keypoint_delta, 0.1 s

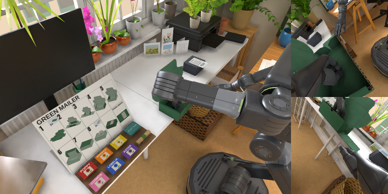R 461 932 936, -20 98 4, -96 -20 17, 29, tips 56 104 74, 27 143 97, 4 153 102, -17 145 97, -40 123 85. L 159 860 802, -4 100 -5, -65 -6 -76, 0, tips 14 -56 117, 21 -48 122, 4 -51 122, -12 -59 121, -28 -61 109. Base. Camera 1609, -1 69 72, 100 2 0

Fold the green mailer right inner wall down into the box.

R499490501499500499499499499t501500500i500500500m500500500r499500500l500500500 L499506499496500493506501505t501521508i500490504m500493504r500498501l500501500 B500500500
